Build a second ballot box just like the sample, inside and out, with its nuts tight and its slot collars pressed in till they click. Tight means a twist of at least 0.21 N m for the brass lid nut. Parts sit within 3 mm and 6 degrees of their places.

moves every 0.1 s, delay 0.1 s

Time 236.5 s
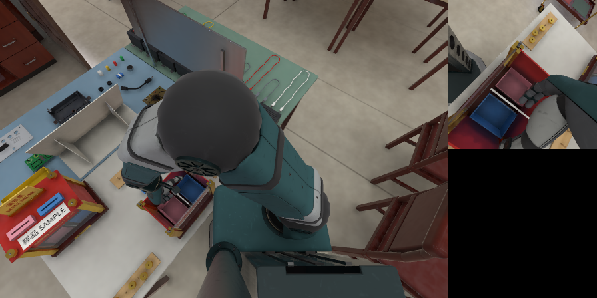C566 R453671290539580545445559442067t515505624i521586625m504589625e496540276 E500566

R469504543501521507500t500501500i501500500m500498500
R472511544501520507500i500501500
R475513545501520507500
R477513547501520507500t500499500
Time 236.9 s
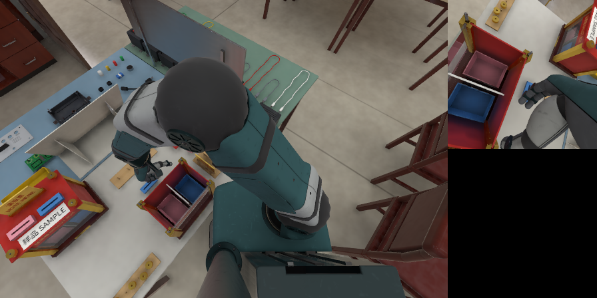C566 R439671309544584532423553465063t515508624i521586625m504587625e491547286 E500566

R479512549501519507500
R482512550502518507500
R485512551502518507500
R487511552502518507500
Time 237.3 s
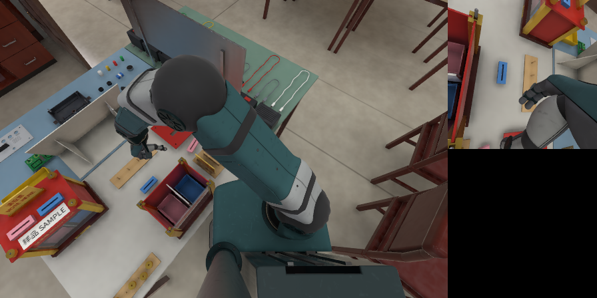C566 R430677330544588520412546490064t515508624i521586625m504587625e487555297 E500566

R488510552502518507500
R491510552502517507500
R494510553502517507500
R496510554502517507500
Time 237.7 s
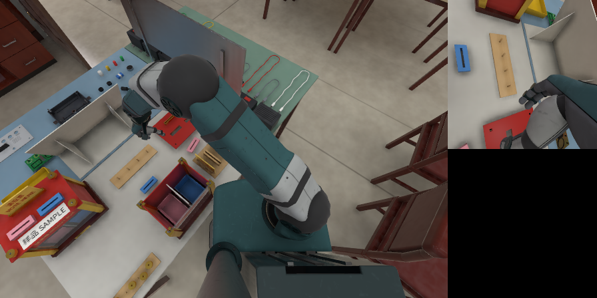C566 R425681352539592510409537516064t515508624i521586625m504587625e485564308 E500566

R498509554501516507500
R500509553502516506500
R502508553502516507500
R504508553502515507500
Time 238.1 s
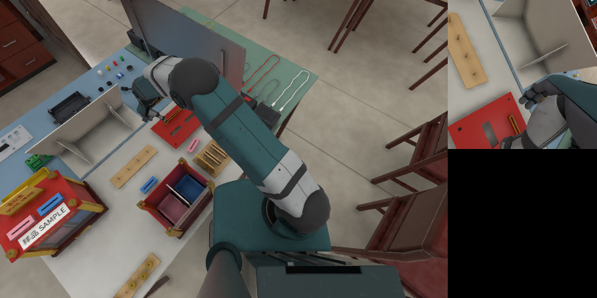C566 R424685375532595502412529539064t515508624i521586625m504587625e486575319 E500566

R506510553502515506500
R507517548502513506500
R507530538502510505500
R506540525501507503500
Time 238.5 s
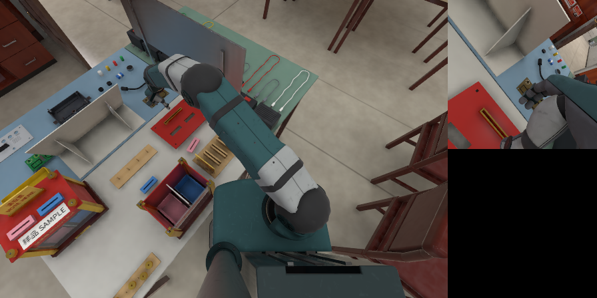C566 R426691396524597498421521557064t515508624i521586625m504587625e488590328 E500566

R503544511501503502500
R502540503
R501529500
R500517500
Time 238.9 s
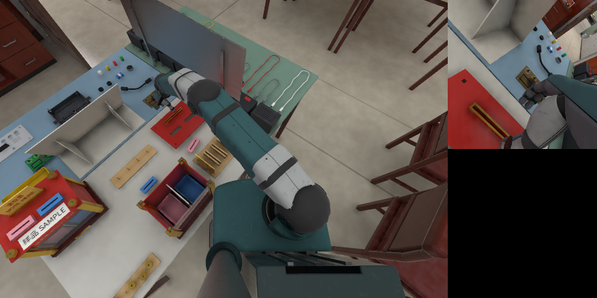C566 R427708400522598497423519561064t515508624i521586625m504587625e488604330 E500566

hold
hold
R500500499
hold
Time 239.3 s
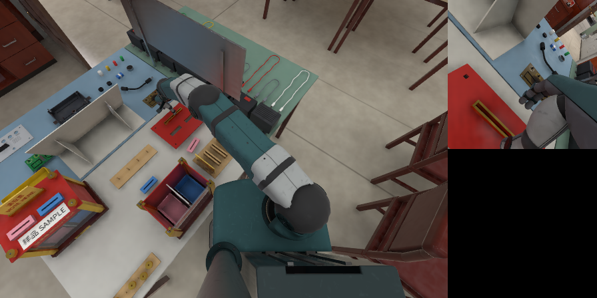C566 R427711401521598498423518561064t515508624i521586625m504587625e488605331 E500566

hold
R500507500
R500514500
R500518501
R500517501
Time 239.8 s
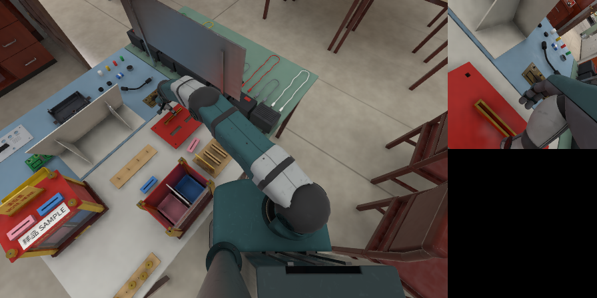C566 R427715401522598498423518561064t515508624i521586625m504587625e487610331 E500566

R500515500
R500513499
R500508500
hold
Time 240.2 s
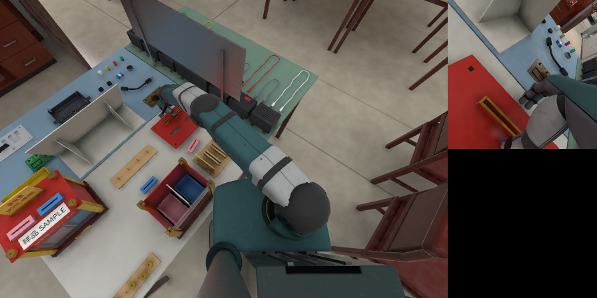C566 R427721400522598498423519561064t515508624i521586625m504587625e488616331 E500566

hold
hold
Rt500505500i500495500m500495500
hold
Rt500505500i500495500m500495500
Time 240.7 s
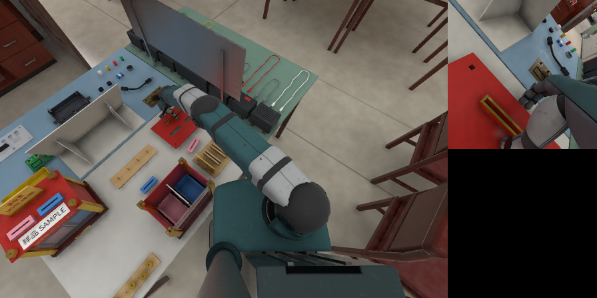C566 R427721401522598498423518561059t515510624i521584625m504584625e488616331 E500566

Rt500504500i500495500m500495500
Rt500504500i500495500m500495500
Rt500504500i500501500m500495500
Rt500505500i500497500m500499500
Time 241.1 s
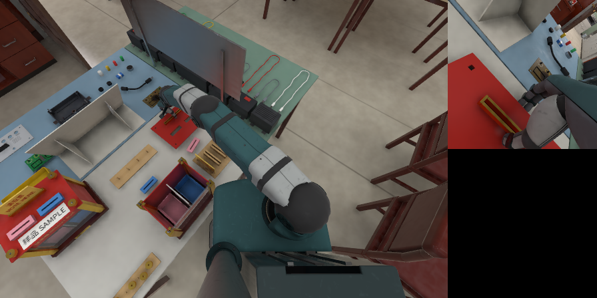C566 R426721401521598498423518561051t515514624i521580625m504579626e488616331 E500566

Rt501516498i500490499m500496499
Rt502526495i500482497m500492498
Rt502528493i499482496m500490497
Rt502530493i499480496m500489497
hold
Rm500489498
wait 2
R501493500
R501485500
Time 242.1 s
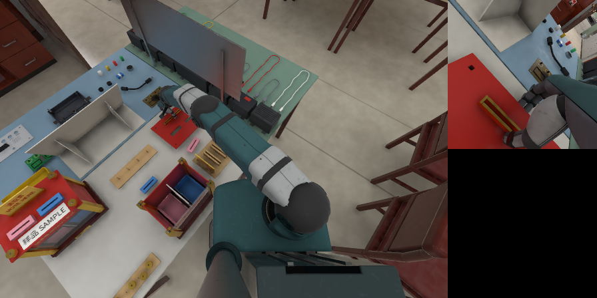C566 R427721401521598498423518561047t515516625i521578625m504578625e488615331 E500566

R500472500
R500461500
R500454500
R500451500
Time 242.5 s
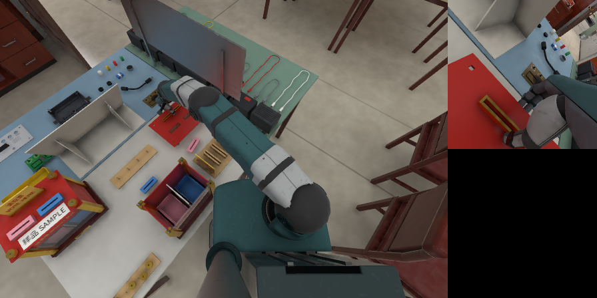C566 R426708401521598499423517561047t516516625i521578625m504578625e488601330 E500566

R501450500
R501451500
R501450500
R501451500
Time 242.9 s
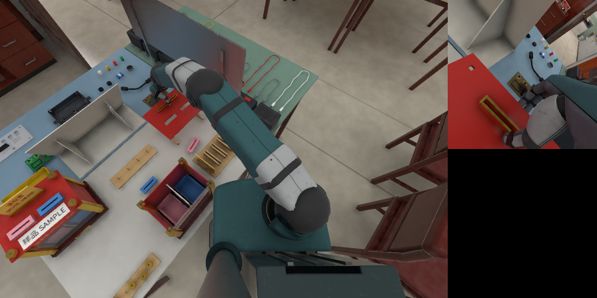C566 R426687401521598499423517561047t516516625i521578625m504578625e490585327 E500566

R500455500
R500461500
R501472500
R501482501
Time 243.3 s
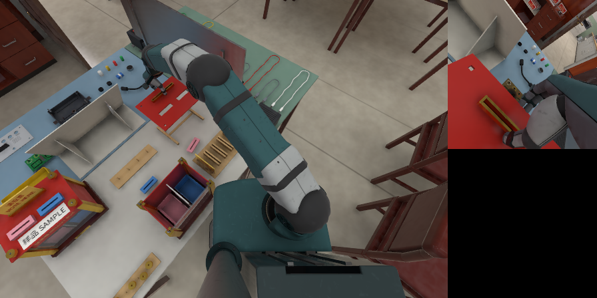C566 R426669401521598499423517561047t516516625i521578625m504578625e492576325 E500566

R501490501
R500496500499500499500
hold
R501499500
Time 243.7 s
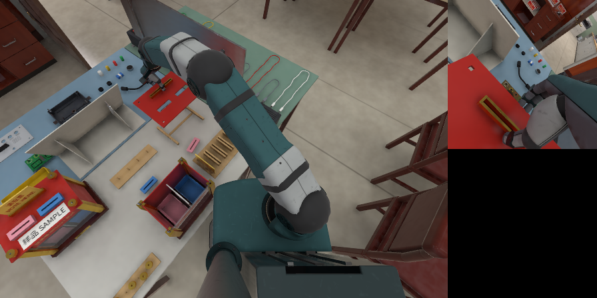C566 R426666401521598498423518561047t516516625i521578625m504578625e492575324 E500566

hold
Rt501530492
hold
hold
hold
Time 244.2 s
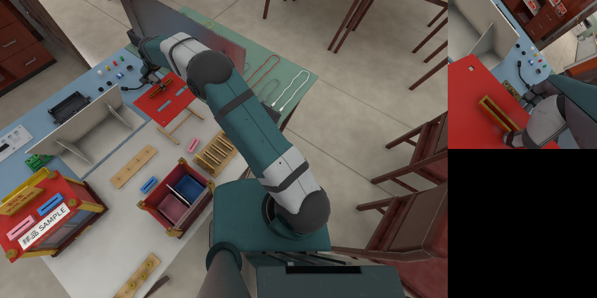C566 R426666401521598498423518561047t516516624i521578625m504578625e493575324 E500566

B497500500
B490500499
B480500497
B469500496
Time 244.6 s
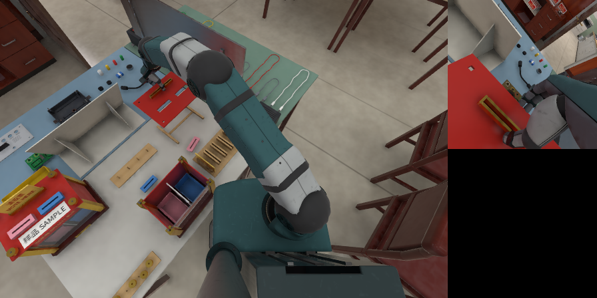C566 R426667400521598498423518561047t516516624i521578625m504578625e493575324 E500566

R502497498 B458500495
B450500493
B444500492
B439501492
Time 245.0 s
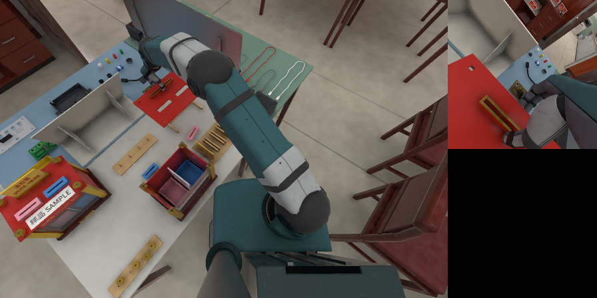C566 R427666401521598498423518561047t516516624i521578625m504578625e493575324 E500566

B435501491
Rt500530492 B434501492
B435500493
B437500493
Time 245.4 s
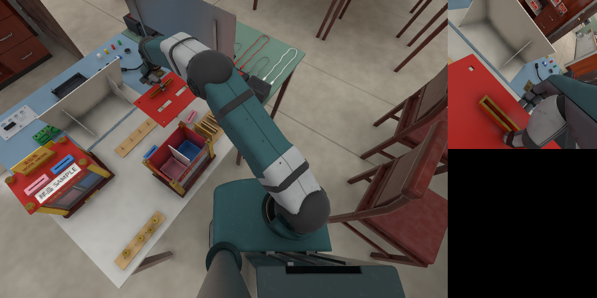C566 R427666401521598498423518561047t515516624i521578625m504578625e493575325 E500566

B441500492
B448500492
B456500494
B465500495
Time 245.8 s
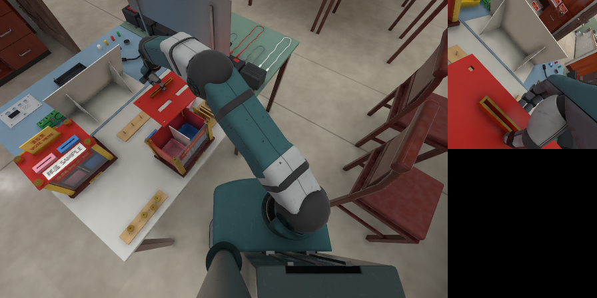C566 R427666401521598498423518561047t515516624i521578625m504578625e493575325 E500566

B475500497
B485500498
hold
hold
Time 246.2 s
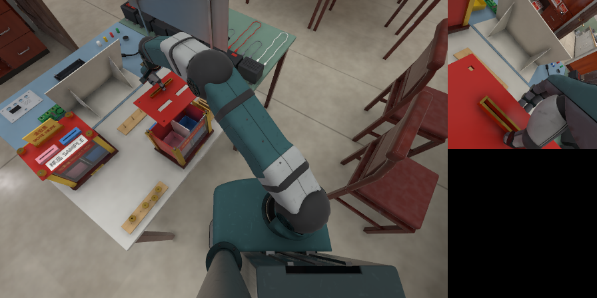C566 R427666401521598498423518561047t515516624i521578625m504578625e493575325 E500566

hold
hold
hold
hold
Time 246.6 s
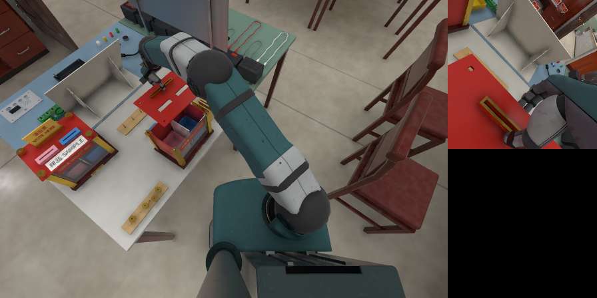C566 R427666401521598498423518561047t515516624i521578625m504578625e493575325 E500566

hold
R501499494
R503500486500499499500
R505500477500498499500
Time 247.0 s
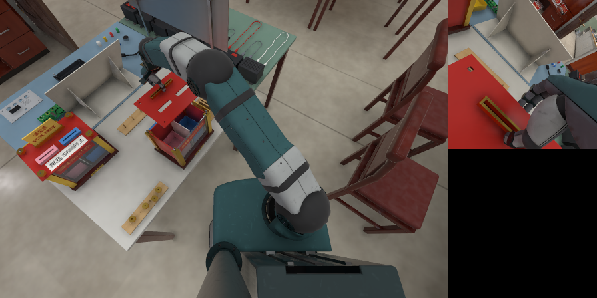C566 R427667398521598498422518560047t515516624i521578625m504578625e493573323 E500566

R508501469499497499500
R510502462499497499500
R511503458499497499500
R511503462499497499500
